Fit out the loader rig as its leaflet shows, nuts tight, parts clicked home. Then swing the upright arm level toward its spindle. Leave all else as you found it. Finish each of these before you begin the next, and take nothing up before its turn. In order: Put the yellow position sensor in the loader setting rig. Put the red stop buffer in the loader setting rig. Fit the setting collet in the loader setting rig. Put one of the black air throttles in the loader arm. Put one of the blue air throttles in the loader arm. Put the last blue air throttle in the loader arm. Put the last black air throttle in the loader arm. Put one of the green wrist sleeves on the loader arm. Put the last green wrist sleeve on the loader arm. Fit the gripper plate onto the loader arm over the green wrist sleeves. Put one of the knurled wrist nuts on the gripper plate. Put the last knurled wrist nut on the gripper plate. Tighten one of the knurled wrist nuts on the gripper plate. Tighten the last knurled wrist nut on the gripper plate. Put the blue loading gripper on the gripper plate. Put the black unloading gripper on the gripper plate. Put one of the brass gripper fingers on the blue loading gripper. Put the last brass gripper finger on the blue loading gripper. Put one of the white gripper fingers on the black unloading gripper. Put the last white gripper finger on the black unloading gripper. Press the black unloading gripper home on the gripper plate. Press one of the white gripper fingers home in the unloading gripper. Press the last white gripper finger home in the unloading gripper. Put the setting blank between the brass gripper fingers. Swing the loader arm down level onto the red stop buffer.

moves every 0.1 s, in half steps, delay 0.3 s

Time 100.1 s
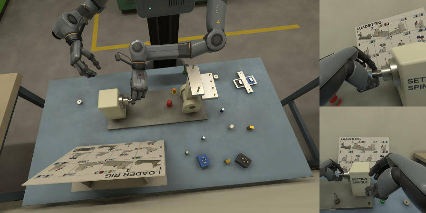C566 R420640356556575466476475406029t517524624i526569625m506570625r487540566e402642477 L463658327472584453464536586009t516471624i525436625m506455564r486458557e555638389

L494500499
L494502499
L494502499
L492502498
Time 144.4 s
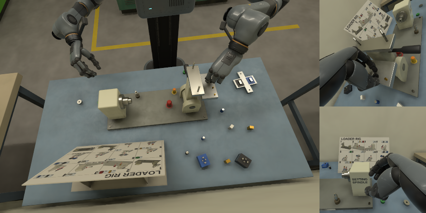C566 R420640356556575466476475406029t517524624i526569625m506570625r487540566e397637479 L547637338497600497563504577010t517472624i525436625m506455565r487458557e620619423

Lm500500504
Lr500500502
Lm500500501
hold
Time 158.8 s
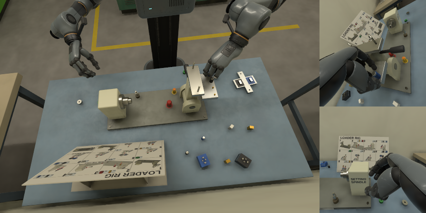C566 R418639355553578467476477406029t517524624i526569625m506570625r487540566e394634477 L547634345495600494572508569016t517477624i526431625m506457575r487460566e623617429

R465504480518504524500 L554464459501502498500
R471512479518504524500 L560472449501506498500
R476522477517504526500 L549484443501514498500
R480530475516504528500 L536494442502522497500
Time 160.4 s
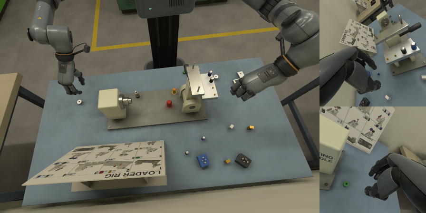C566 R399652343498600501475501403029t517524624i526569625m506570625r487540566e373605449 L566625315501600499594500535017t517477624i526430625m506457575r487460566e610610401

B525500500
B539500500
B545500500
B542500500
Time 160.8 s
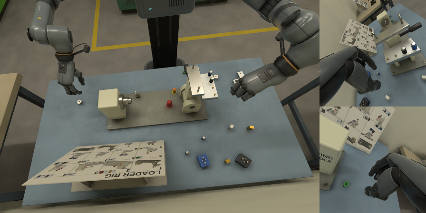C566 R399651341498600501475500403029t517524624i526569625m506570625r487540566e374605444 L566624314501600498593500536017t517477624i526430625m506457575r487460566e611610396

B530500500
B514500500
hold
hold
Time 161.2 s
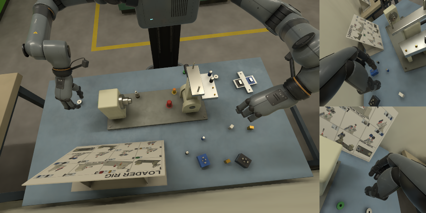C566 R401652321498600502475501403029t517524624i526569625m506570625r487540566e375605427 L568626293501600500593500536017t517477624i526430625m506457575r487460566e612610379

hold
hold
L492512493
L480520495
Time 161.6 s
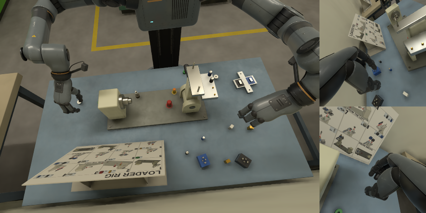C566 R401651321498600501475501403029t517524624i526569625m506570625r487540566e375605427 L568625293501600499593500536017t517477624i526430625m506457575r487460566e612610379

L464536491501500503500
L452552484500498504500
L443566479500498504500
L441570478500498504500
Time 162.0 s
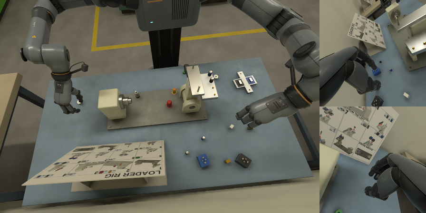C566 R401652320498600501475501403029t517524624i526569625m506570625r487540566e375605427 L565628292500600499593500536017t517477624i526430625m506457575r487460566e611612378

L444574481500498504500
L447578483
L458582489498500503500
L466586494
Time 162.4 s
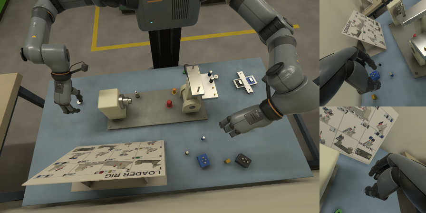C566 R401652320498600501475501403029t517524624i526569625m506570625r487540566e375605427 L553643287497600500593503537017t517477624i526430625m506457575r487460566e605619375

L473588498
L477584500
L483574502
L491558499
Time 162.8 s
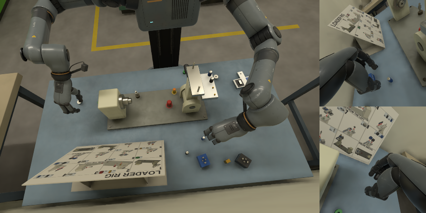C566 R401652320498600501475501403029t517524624i526569625m506570625r487540566e375605427 L545659285495600500593505537017t517477624i526430625m506457575r487460566e601625374

L496544500
L500532500
L500526500
L499526502
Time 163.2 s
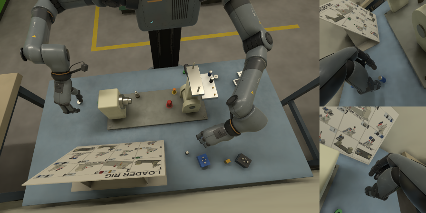C566 R401652320498600501475501403029t517524624i526569625m506570625r487540566e375605427 L541676285495600499593505537017t517477624i526430625m506457575r487460566e596632375

L499520502
L500512500
hold
hold
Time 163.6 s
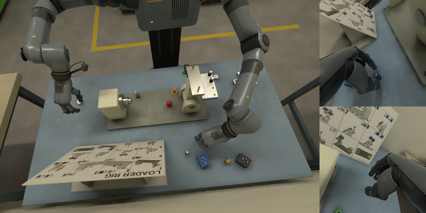C566 R401652320498600501475501403029t517524624i526569625m506570625r487540566e375605427 L541682285495600499593505537017t517477624i526430625m506457575r487460566e595634376

hold
L501504503t500494500i500504500
hold
L501504503i500504500
Lt500495500i500505500
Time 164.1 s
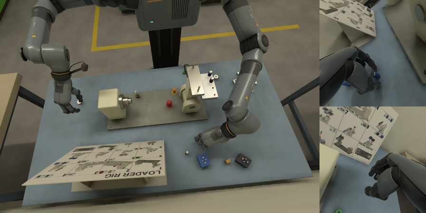C566 R401652320498600501475501403029t517524624i526569625m506570625r487540566e375605427 L541683285495600499593505537017t517477624i526430625m506457575r487460566e595634376

Lt500496500
Lt500495500i500505500
Lt500494500i500505500
Lt500494500i499505500
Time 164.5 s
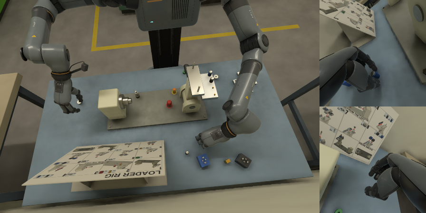C566 R401652320498600501475501403029t517524624i526569625m506570625r487540566e375605427 L541682286495600499593505537009t517472624i525436625m506457575r487460566e595634376

Lt500494500i499505500
L500504500t501495498i500504498
L500504500t501489496i499509496m500500498r500500498
L500500500t502484494i499514494m500500497r500500497
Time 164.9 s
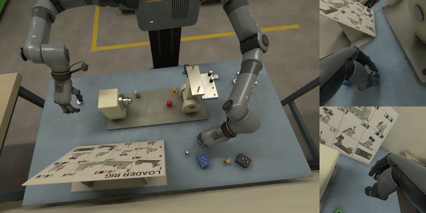C566 R401652320498600501475501403029t517524624i526569625m506570625r487540566e375605427 L541682286495600499593505537003t516468625i525441626m506457575r487460566e595634376

L500492500t502484494i499515494m500500497e507492500
L502478501t503485495m500500497r500500497
L503466502m500500497r500500497
L507452504m500500497
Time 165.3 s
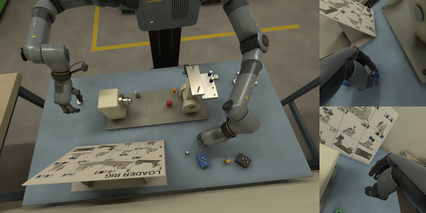C566 R401652320498600501475501403029t517524624i526569625m506570625r487540566e375605427 L541682286495600499593505537000t515466623i525442625m506457572r487460564e596633376

L511440509t505486496m500500497r500500497
L520424514
L524416518i499515494m500500497r500499497
L523412525500496500500
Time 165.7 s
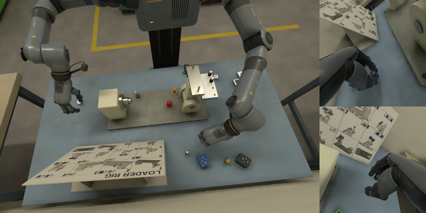C566 R401652320498600501475501403029t517524624i526569625m506570625r487540566e375605427 L542674286495600499593505537000t515466623i525442625m506457569r487460561e598631376

L520412530502492501500
L515412534502484501500m500499498r500499499
L510414538500478500500
L507416543501472498500
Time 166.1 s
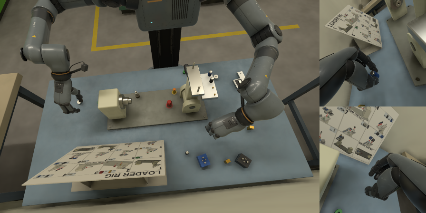C566 R401652320498600501475501403029t517524624i526569625m506570625r487540566e375605427 L547653292495600498592505540000t516466623i524442625m506457565r487459558e607625380

L505420547503470499500
L504430553502472501500e536472537
L503446562502478501500
L498466575502486501500
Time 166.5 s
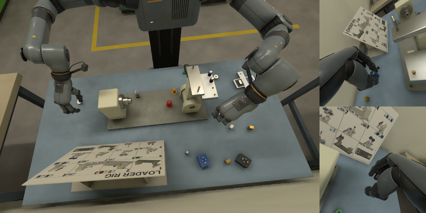C566 R401652320498600501475501403029t517524624i526569625m506570625r487540566e375605427 L549637300496600498583505555001t516466623i524442625m506456564r487458557e613621385

L496486583
L493500579500498500500
L494510566
L496516544
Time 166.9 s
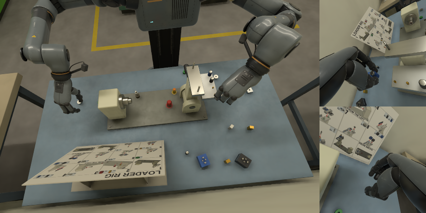C566 R401652320499600501475501403029t517524624i526569625m506570625r487540566e375605427 L549627317496600497574505567001t516466623i524442625m506456564r487458557e622616397

L498520524
L497522512
L497520510
L499516506
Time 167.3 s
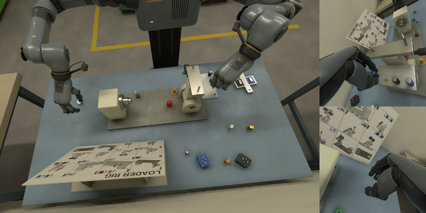C566 R401652320499600501475501403029t517524624i526569625m506570625r487540566e375605427 L548629327496600497574505567001t516466623i524442625m506456564r487458557e625616405

L501510505
L501504503
hold
hold
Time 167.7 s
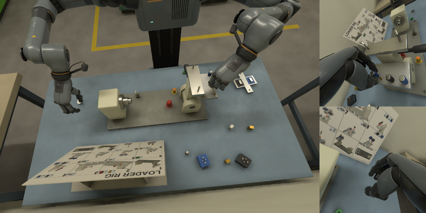C566 R401652320498600501475501403029t517524624i526569625m506570625r487540566e375605427 L548633329496600497574505567001t516466623i524442625m506456564r487458557e625618408

L500502500502500501500t506485496r500499499
L500506500
L501508503501500503500
L502510504502500504500
L501508503
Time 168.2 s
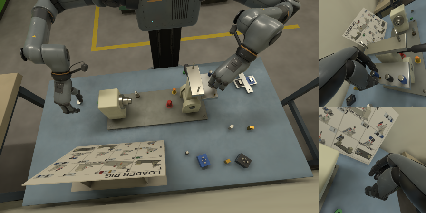C566 R401652320498600501475501403029t517524624i526569625m506570625r487540566e375605427 L548634329495600498574505567001t517466624i525442625m506456564r486457556e625618408

L500506500
L500506500t503485495
L500506500
L502506501
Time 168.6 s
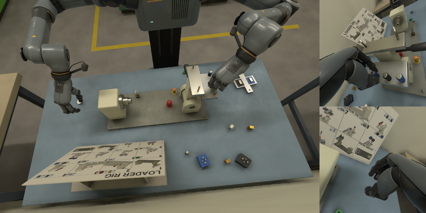C566 R401652320498600501475501403029t517524624i526569625m506570625r487540566e375605427 L548636329494600499574505567001t517467624i525442625m506456564r486457556e625619410

L502508501
L500506500
L499506502
L499506502
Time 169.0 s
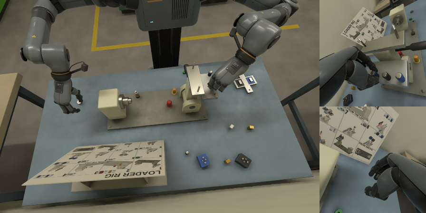C566 R401652320498600501475501403029t517524624i526569625m506570625r487540566e375605427 L548637329494600499574505567001t517466624i525442625m506456564r486457556e625619410

L499506502
L500506500
L502508501
hold
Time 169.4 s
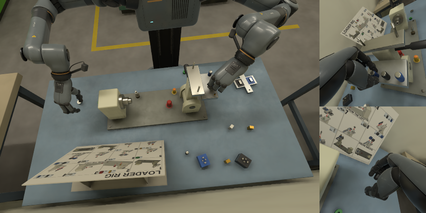C566 R401652320498600501475501403029t517524624i526569625m506570625r487540566e375605427 L548638329494600499574506567001t516466623i525442625m506456564r486457556e625620410

L500500500
hold
hold
hold
hold
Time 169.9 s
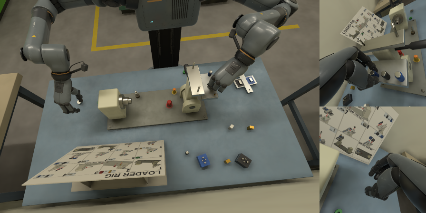C566 R401652320498600501475501403029t517524624i526569625m506570625r487540566e375605427 L548638329494600499574505567001t517466623i525441625m506456564r486457556e625619410

hold
L501498503
hold
L499496502
L499494502
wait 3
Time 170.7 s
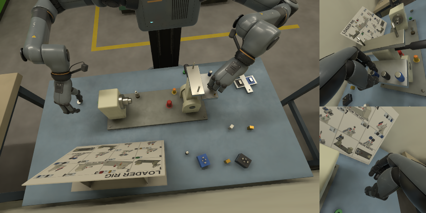C566 R401652320498600501475501403029t517524624i526569625m506570625r487540566e375605427 L548638329494600499574505567001t517466623i525441625m506456564r486457556e625619410

L499498502
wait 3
Lt502491497i499510496
Lt501499500i500502500
Lt500501500i500499500
Lt500501500i500498500
Lt500501500
Lt500502500i500498500
Lt501506500i501494500m500501503r500501503
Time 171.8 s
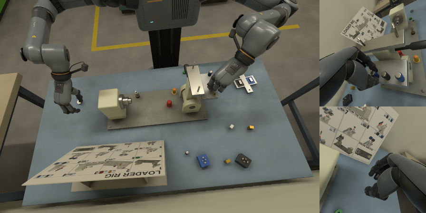C566 R401652320498600501475501403029t517524624i526569625m506570625r487540566e375605427 L548637329494600499574505567004t516468624i525440625m506456564r486457556e625619410

Lm500500506r500501505
Lm500500506r500501505
Li500499500m500500506r500501505
Lm500500505r500501505
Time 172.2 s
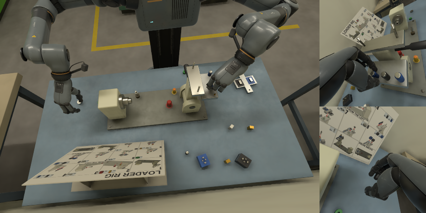C566 R401652320498600501475501403029t517524624i526569625m506570625r487540566e375605427 L548637329494600499574505567009t516472624i525436625m506456565r486457558e625619410

Lm500500504r500501504
Lr500501503
hold
hold
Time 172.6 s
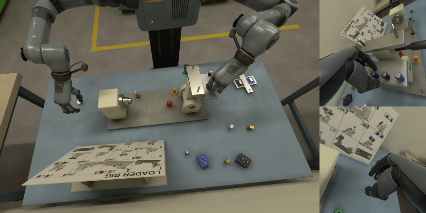C566 R401652320498600501475501403029t517524624i526569625m506570625r487540566e375605427 L548637329494600499574505567013t517474624i525433625m506456574r487459565e625619410

L502494501
L503486499
L503476499
L502468497
L504468486
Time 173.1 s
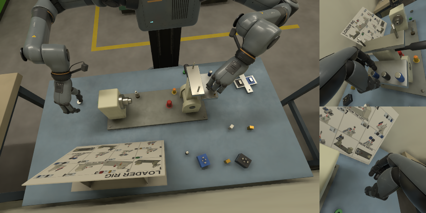C566 R401652320498600501475501403029t517524624i526569625m506570625r487540566e375605427 L548636329494600499574505567013t517474624i525433625m506456574r487460567e625619410

L504470470
L506476446
L507484423
L504494412500502500500
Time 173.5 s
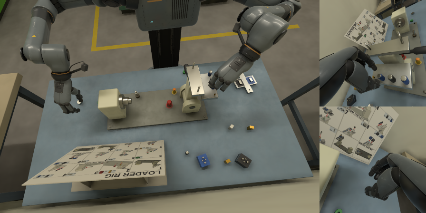C566 R401652320498600501475501403029t517524624i526569625m506570625r487540566e375605427 L549629326494600499574505567013t517474624i525433625m506456574r487460567e624617405

L496504410497506501500
L485524418497512501500
L474540425498516499500
L467550430497520498500
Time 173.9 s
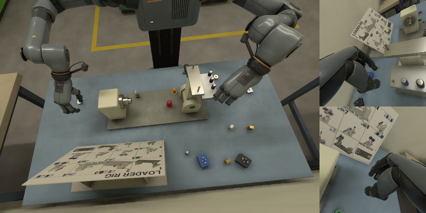C566 R401652320498600501475501403029t517524624i526569625m506570625r487540566e375605427 L549628308493600499576505565013t517474624i525433625m506456574r487460567e619616391

L463556432497522498500
L460560433497522498500
L462560434497522498500
L461564440497518498500
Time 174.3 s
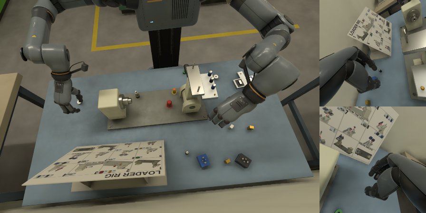C566 R401652320498600501475501403029t517524624i526569625m506570625r487540566e375605427 L543638292494600500584505553013t517474624i525433625m506456574r487460567e608619378

L458566445496512500500
L454572455497506501500
L455576462
L455574467
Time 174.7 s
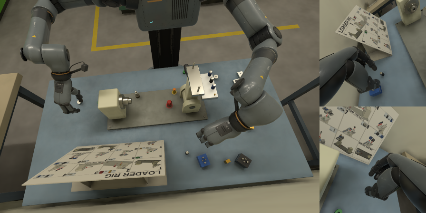C566 R401652320498600501475501403029t517524624i526569625m506570625r487540566e375605427 L534651279495600499591505541013t517474624i525433625m506456574r487460567e594621367

L458566469
L468548475
L480532486
L491514495498500499500
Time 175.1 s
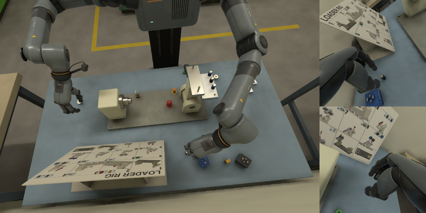C566 R401652320498600501475501403029t517524624i526569625m506570625r487540566e375605427 L524666271495600500591505541013t517474624i525433625m506456574r487460567e581623362

L498504499
hold
hold
L500506500
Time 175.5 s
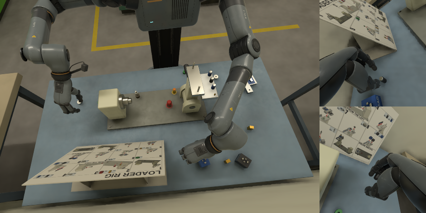C566 R401652320498600501475501403029t517524624i526569625m506570625r487540566e375605427 L522671269496600499591504540013t517474624i525433625m506456574r487460567e577623360

L500512500499500502500
L499522502
L497530501
L497536501
L497534501
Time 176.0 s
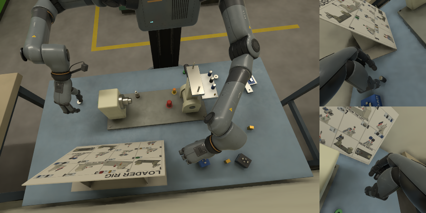C566 R401652320498600501475501403029t517524624i526569625m506570625r487540566e375605427 L522673269495600499591505541013t517474624i525433625m506456574r487460567e577624361

L500528500
L502522501
L499514502
L500508500
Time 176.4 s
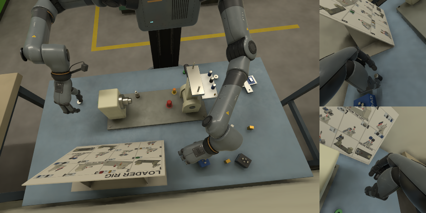C566 R401652320498600501475501403029t517524624i526569625m506570625r487540566e375605427 L521680269495600499591505540013t517474624i525433625m506456574r487460567e574626361

hold
hold
Lt500497500i500503500
Lt500495500i500505500
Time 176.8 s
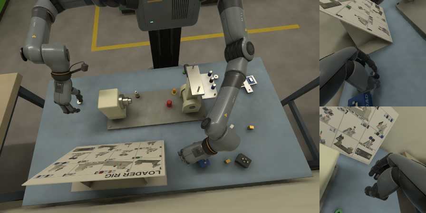C566 R401652320498600501475501403029t517524624i526569625m506570625r487540566e375605427 L521682270495600499591505541013t517474624i525433625m506456574r487460567e574627361

Li500505500
Lt500495500i500505500
Lt500495500i500505500
Lt500495500i500506500
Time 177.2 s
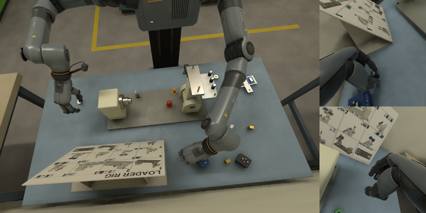C566 R401652320498600501475501403029t517524624i526569625m506570625r487540566e375605427 L521682269495600499591505540007t517470624i525438625m506456574r487460567e574627361

Lt500498499i500503499
Lt501492497i500508496m500500499r500500498
Lt502486495i499513494m500500497r500500497
Lt502484495i499515494
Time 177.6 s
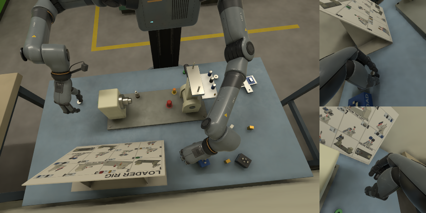C566 R401652320498600501475501403029t517524624i526569625m506570625r487540566e375605427 L521682269495600499591505540003t517468624i525441626m506456574r487460567e574627361

Lm500500497r500500497
Lm500500497r500500497
Lt504488497i499511496m500500497r500500497
Lt504493498i499507498m500500497r500500497
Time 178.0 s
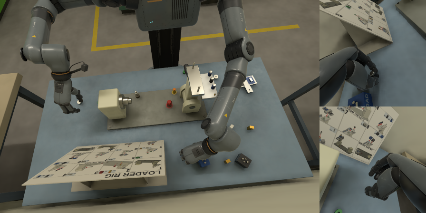C566 R401652320498600501475501403029t517524624i526569625m506570625r487540566e375605427 L521683269495600499591505540000t515466623i524442624m506456571r487460563e574627361

Lt504495498i499505498m500500497
Lt504495499m500500497r500499498
Lm500500497r500499498
Lm500499498
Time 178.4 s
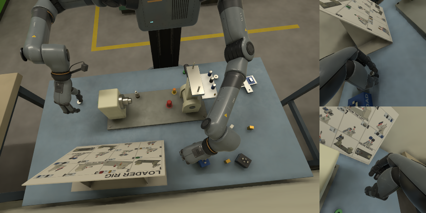C566 R401652320498600501475501403029t517524624i526569625m506570625r487540566e375605427 L521683269495600499591505540001t516467623i525442625m506456567r487460559e574627361

L500494500
L500488500
L501476503t501492498r500499499
L502464504i499507498m500500499
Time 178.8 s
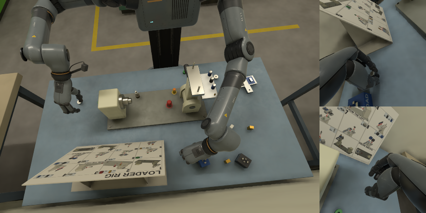C566 R401652320498600501475501403029t517524624i526569625m506570625r487540566e375605427 L521682269495600499591505540003t517468624i525442624m506455564r487459558e574627361

L510452510r500499499
L521440516e545488510
L532430525t502491497i499509497
L541422533t502490497i499510496
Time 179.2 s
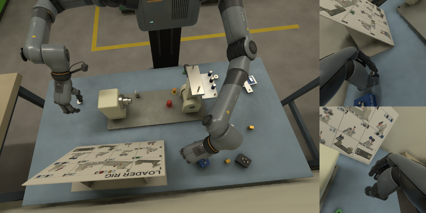C566 R401652320498600501475501403029t517524624i526569625m506570625r487540566e375605427 L522675270495600498591505541002t517467623i525441625m506455564r486458557e578626362

L545420538502498501500t503488496i499512495
L543422541502496501500t503487496i499513495
L542422547502490501500t503485495i499514494
L539424553502484501500
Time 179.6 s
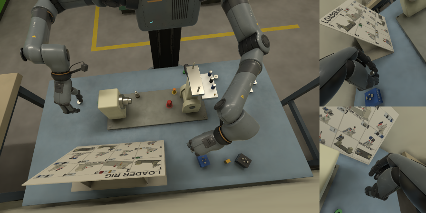C566 R401652320498600501475501403029t517524624i526569625m506570625r487540566e375605427 L530658277495600498591506541002t516467623i524442624m506455563r486457556e591623366

L539426557502480501500
L538428559502478501500
L539432560502476501500
L537436563502476501500e553476552
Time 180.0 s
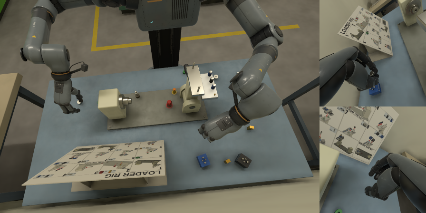C566 R401652320499600501475501403029t517524624i526569625m506570625r487540566e375605427 L539642288495600497586506551001t515466623i524442624m506455563r486457556e604621375

L531450571502480501500
L524466579502486501500
L515488582
L510506579
